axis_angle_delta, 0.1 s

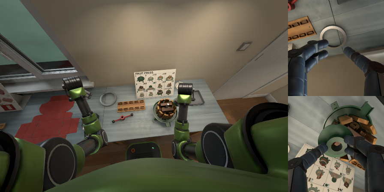R 436 -323 266, -3 3 -100, -65 76 4, 29, tips 0 -24 144, 12 23 147, -12 23 147. L 527 397 315, 17 -6 -98, 34 94 0, 29, tips 0 24 145, 12 -23 147, -12 -23 146. Base. Head -6 59. Camera 101 -7 950, 51 -5 -86, -10 -99 0

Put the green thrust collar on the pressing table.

right position: -0.2 -6.5 -3.2; rotation: -0.12 0.03 -0.99 4.0; gripper: 1.5; thumb: 0.0 2.5 -0.9; index: 0.0 -1.9 -0.7; middle: 0.0 -1.9 -0.7
left position: 0.0 0.0 0.0; gripper: 2.9; index: 0.0 0.0 0.0; middle: 0.0 0.1 0.0
base: 0.0 0.0 0.0
